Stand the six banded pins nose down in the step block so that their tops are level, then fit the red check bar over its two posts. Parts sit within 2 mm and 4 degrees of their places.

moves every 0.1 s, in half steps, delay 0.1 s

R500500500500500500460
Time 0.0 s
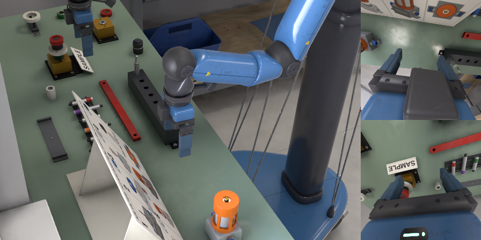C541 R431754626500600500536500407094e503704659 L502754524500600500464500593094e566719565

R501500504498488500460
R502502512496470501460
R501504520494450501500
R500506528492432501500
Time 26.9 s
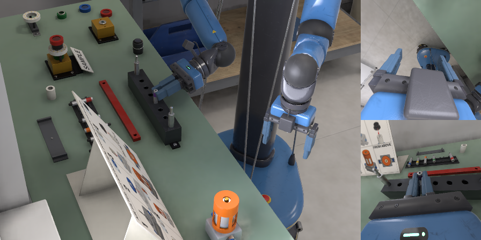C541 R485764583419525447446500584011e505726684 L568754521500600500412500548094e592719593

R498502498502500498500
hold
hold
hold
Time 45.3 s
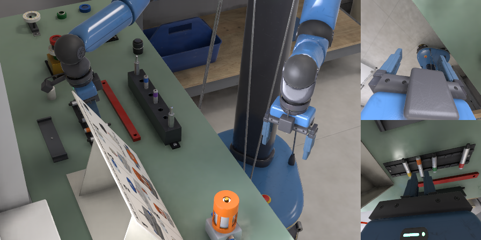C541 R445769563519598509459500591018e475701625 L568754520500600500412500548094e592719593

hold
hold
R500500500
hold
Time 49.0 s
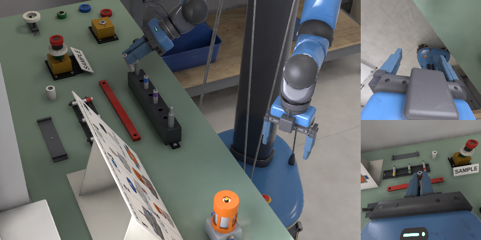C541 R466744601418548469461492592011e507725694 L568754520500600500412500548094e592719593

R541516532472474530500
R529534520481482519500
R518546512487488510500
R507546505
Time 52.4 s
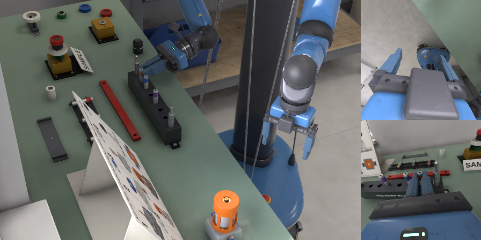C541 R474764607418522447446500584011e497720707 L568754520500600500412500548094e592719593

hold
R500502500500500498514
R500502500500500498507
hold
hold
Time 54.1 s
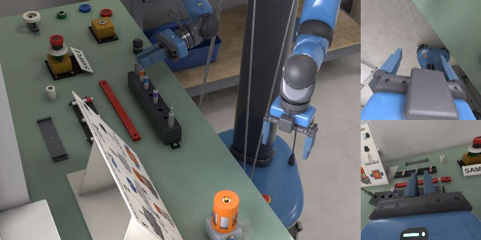C541 R473751605416523450451510587018e498720708 L568754520500600500412500548094e592719593

R462486477452544461500
R458498486449548459500
R458506492449552459500
R459510496450554461500
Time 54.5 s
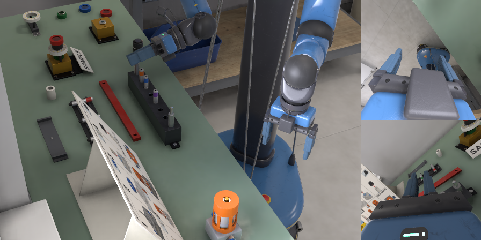C541 R465747599411532468488551585018e505724696 L568754520500600500412500548094e592719593

R461510498452554463500
R463510497452554465500
R465510497450556465500
R467510495451556467500
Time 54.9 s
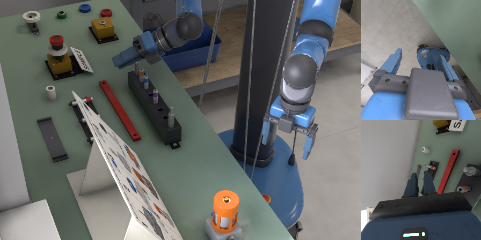C541 R457750598414550490537575555018e508726684 L568754520500600500412500548094e592719593

R467512495451558469500
R467512495453560469500
R467514493455560466500
R464516491455560466500
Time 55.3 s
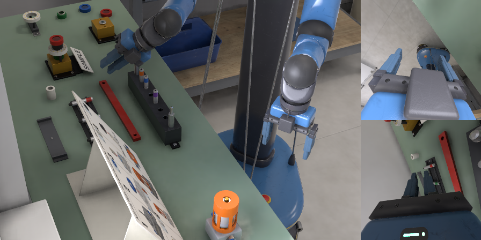C541 R449753597427568503569573502018e507726673 L568754520500600500412500548094e592719593

R464518489455558468500
R466520489455558466500
R466524489454560464500
R466526489456560464500
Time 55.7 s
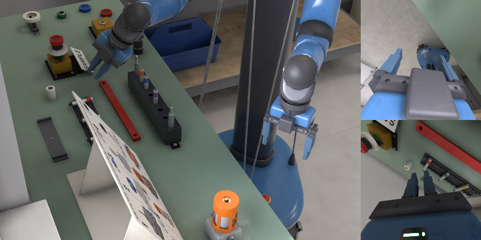C541 R441757595449586504572545448018e501725664 L568754520500600500412500548094e592719593

R468530489461556465500
R474542490468546472500
R481552495477534479500
R494550499486518488500
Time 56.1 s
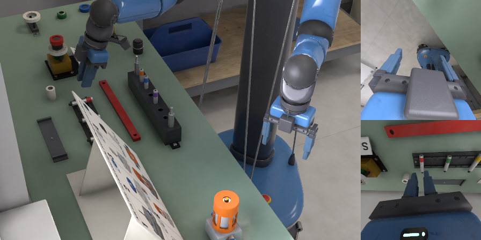C541 R434764592472596493549508413018e495723660 L568754520500600500412500548094e592719593

R502538500493506495500
R504522501
hold
hold
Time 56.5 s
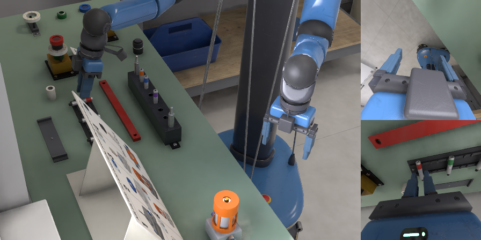C541 R433773592477597489541499409018e495723662 L568754520500600500412500548094e592719593

hold
hold
R505510505
R511520508500500502500
R513526506
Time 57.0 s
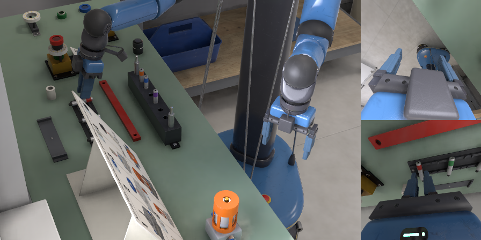C541 R434774592477597489542499409018e495724662 L568754520500600500412500548094e592719593

R511526504
R507520503
R504514501
hold
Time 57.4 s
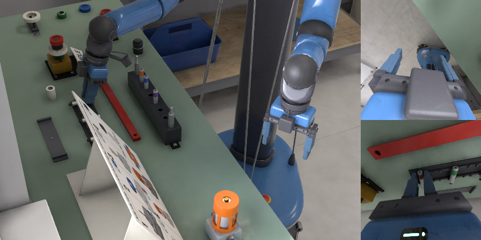C541 R436779593476597489542500409018e497724664 L568754520500600500412500548094e592719593

hold
hold
R500506502502500500482
hold
hold
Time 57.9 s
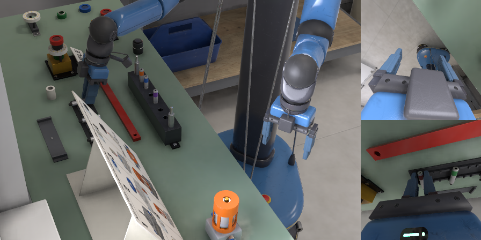C541 R436779593476596489541500409018e497724664 L568754520500600500412500548094e592719593

R500506502
hold
hold
hold
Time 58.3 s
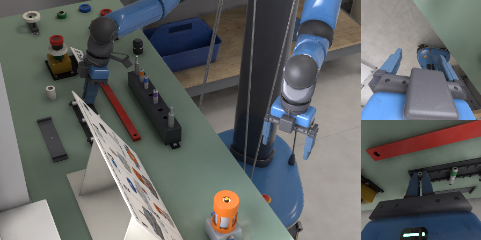C541 R436779593476596489541500409011e497724664 L568754520500600500412500548094e592719593

hold
R498488502
R498470502
R504450497505494503500
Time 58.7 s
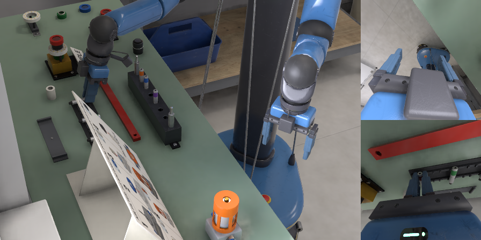C541 R436777593476597490541500409011e497724664 L568754520500600500412500548094e592719593

R514442496509484509500
R523446495518470515500
R532454495527458520500
R537460492534448525500
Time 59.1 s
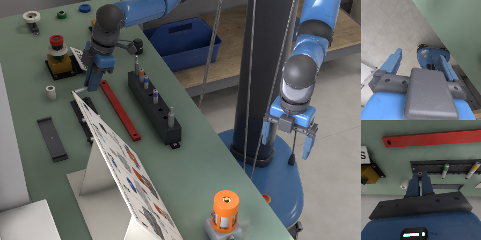C541 R440766592469595495556514418011e498724663 L568754520500600500412500548094e592719593

R541464490539442529500
R541466490539440531500
R541466490539440531500
R541466488541440530500
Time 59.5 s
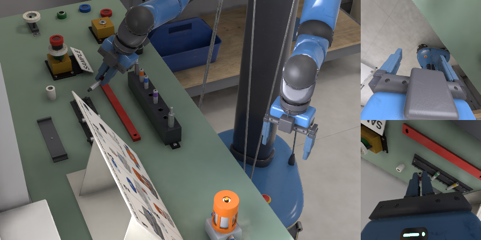C541 R449758590449586503577547457011e502724663 L568754520500600500412500548094e592719593

R540468484541440530500
R540472484541440530500
R538476484541440530500
R538478482541440530500
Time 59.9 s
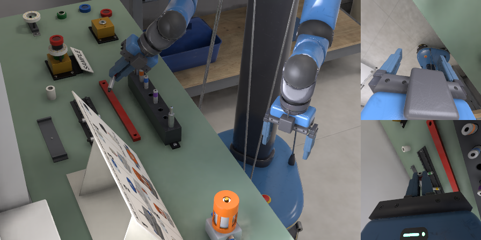C541 R458751587430571500571570512011e506725665 L568754520500600500412500548094e592719593

R538480482543440530500
R538482482543442530500
R538484482543442530500
R540486482543444534500
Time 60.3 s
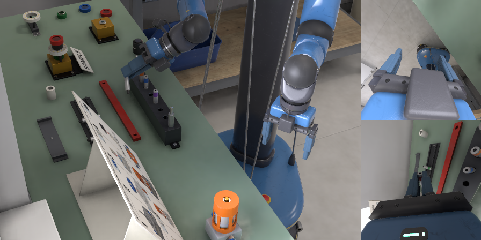C541 R466747583418556486537570561011e508725669 L568754520500600500412500548094e592719593

R542486482544444536500
R544488481544446536500
R546488481544448538500
R550492483545450542500
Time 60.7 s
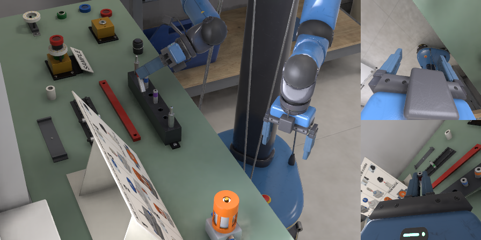C541 R476744579415541467488548587011e508726676 L568754520500600500412500548094e592719593

R552498484541452543500
R549510487536456539500
R541524488531464532500
R527540492521474521500
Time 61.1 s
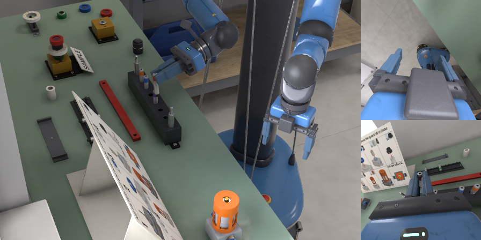C541 R487745576419528448449511585011e507726681 L568754520500600500412500548094e592719593

R516550496512484510500
R508548499
R502536500
R500520500500500500500
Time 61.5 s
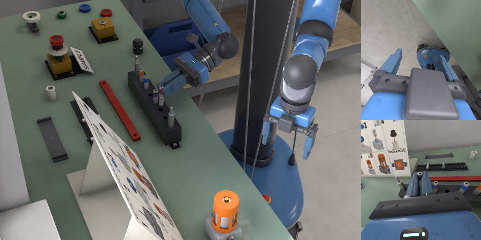C541 R490755575423526442440500580011e506726682 L568754520500600500412500548094e592719593

hold
hold
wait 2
R500502500
R500506502502500498500
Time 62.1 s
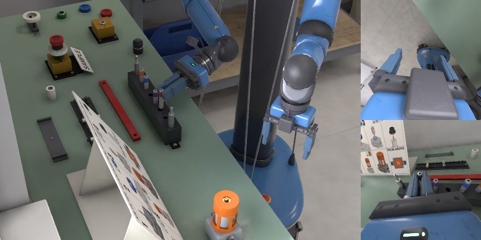C541 R490757575423526442440500580011e506726681 L568754520500600500412500548094e592719593

R498508502
R498510502
R500510500
R500510500
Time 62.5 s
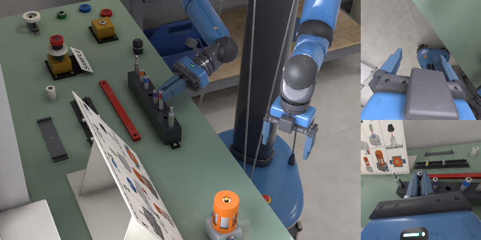C541 R489759575423527442440500580011e506726681 L568754520500600500412500548094e592719593

R500514500
R498516500
R498500498
hold
